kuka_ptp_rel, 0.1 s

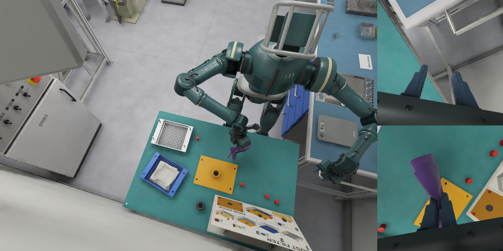R joints 108 35 -109 114 -89 63 -57, 432 -71 191, 18 19 -96, 67 69 26, 7. L joints 56 65 -57 99 77 -93 -10, 447 366 115, 0 -1 -100, 64 77 -1, 44. Torso joints 430. Base. Camera 817 -179 1251, -37 -16 -91, -28 96 -5

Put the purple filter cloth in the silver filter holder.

R: PTP_REL {A1 0.29, A2 5.64, A3 -0.60, A4 2.12, A5 -2.30, A6 -0.78, A7 0.40}
R: GRIP(4.4)
